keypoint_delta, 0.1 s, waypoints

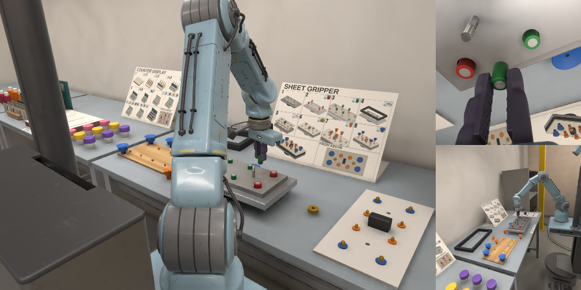R 109 397 919, 0 100 1, -58 -1 81, 15. Base. Camera 1370, -1 37 93, 100 4 0

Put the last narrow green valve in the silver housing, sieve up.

R424492505497501502503501496
